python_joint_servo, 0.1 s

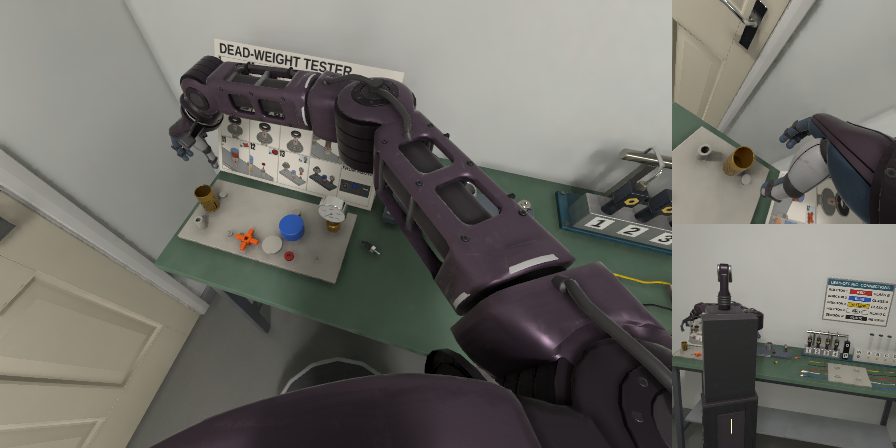R joints 86 -3 -94 53 88 -48 2, 592 170 148, 0 0 -100, 58 81 0, 55, tips 13 6 105, 20 74 106, 5 74 105, -8 34 56, -18 33 50. Torso joints 741. Base. Head -12 58. Camera 119 -15 568, 52 -11 -85, -21 -98 0
arm.servo_j([1.508, -0.054, -1.643, 0.927, 1.532, -0.831, 0.042])
arm.gripper.move(0.055)
arm.move_thumb(0.013, 0.006, 0.105)
arm.move_index(0.020, 0.074, 0.106)
arm.move_middle(0.005, 0.074, 0.105)
arm.move_ring(-0.008, 0.034, 0.056)
arm.move_little(-0.018, 0.033, 0.050)
torso.move(0.741)
base.move(0.000, 0.000, 0.000)
head.move(-0.214, 1.009)

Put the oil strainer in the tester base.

arm.servo_j([1.434, -0.112, -1.638, 0.863, 1.523, -0.795, -0.041])
arm.gripper.move(0.057)
arm.move_thumb(0.013, 0.005, 0.105)
arm.move_index(0.020, 0.074, 0.105)
arm.move_middle(0.005, 0.075, 0.105)
arm.move_little(-0.018, 0.034, 0.050)
